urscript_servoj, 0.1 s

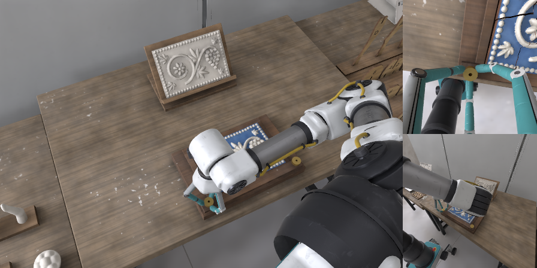R joints 31 56 -75 139 43 -90 -155, 313 -176 62, 0 0 -100, -60 -80 0, 22, tips 0 -16 199, 16 9 200, -15 8 200. Torso joints 511. Base. Camera 51 97 997, 40 -37 -84, -68 -73 0
servoj([0.5438, 0.9696, -1.3086, 2.4182, 0.7475, -1.5764, -2.6972])
rq_move(223)
set_thumb([0.000, -0.016, 0.199])
set_index([0.016, 0.009, 0.200])
set_middle([-0.015, 0.008, 0.200])
set_torso([0.511])
set_base([0.000, 0.000, 0.0000])

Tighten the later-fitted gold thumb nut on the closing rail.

servoj([0.4892, 0.9560, -1.2456, 2.4159, 0.7399, -1.6021, -2.3658])
rq_move(245)
set_thumb([0.000, -0.007, 0.196])
set_index([0.002, 0.001, 0.194])
set_middle([-0.002, 0.001, 0.195])
